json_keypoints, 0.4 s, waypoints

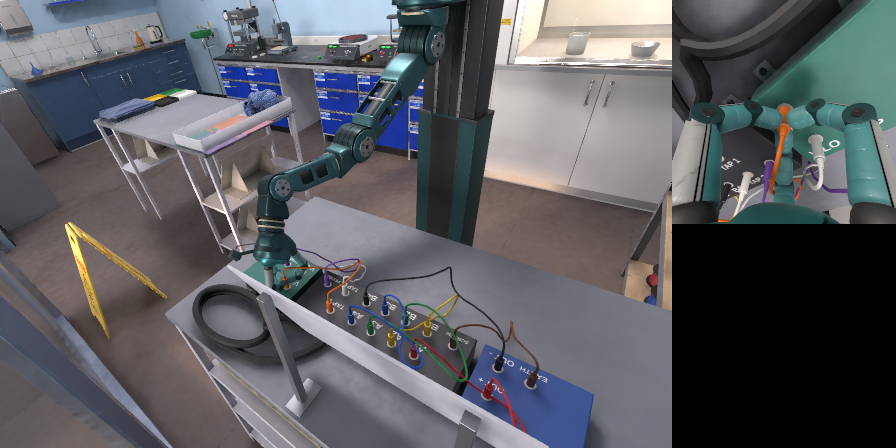R 700 71 889, 1 5 -100, -87 -49 -3, 7, tips 0 -11 135, 10 6 136, -11 7 136. Base. Camera 939 643 1503, -47 -64 -60, -74 66 -12
{"arm": {"points": [699.6, 64.6, 1009.0, 712.4, 77.8, 889.6, 688.5, 64.3, 888.7], "thumb": [0.0, -11.1, 135.4], "index": [10.3, 6.0, 135.6], "middle": [-11.4, 6.6, 135.9]}, "base": [0.0, 0.0, 0.000]}

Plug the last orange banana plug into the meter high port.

{"arm": {"points": [699.4, 65.3, 1012.2, 708.4, 76.5, 892.6, 691.0, 66.7, 892.1], "thumb": [0.0, -0.1, 127.5], "index": [-5.7, -3.1, 122.9], "middle": [4.7, -2.5, 123.0]}}
